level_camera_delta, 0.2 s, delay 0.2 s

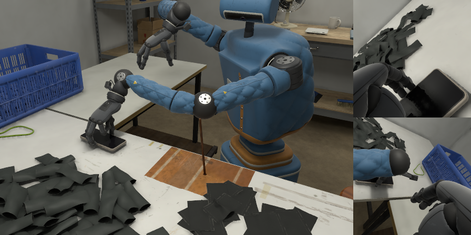R -75 339 1133, 0 100 0, -95 0 -30, 96, tips 17 -13 122, 29 106 123, 6 107 125, -18 107 121. L -261 548 928, -1 100 -2, 62 2 78, 71, tips 16 -5 124, 28 -93 125, 6 -91 124, -13 -42 56. Camera 573, 1 45 89, 100 -1 0

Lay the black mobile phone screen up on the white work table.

R500500500 L500510500500500501486t503465495i499517500m500517498r500499500
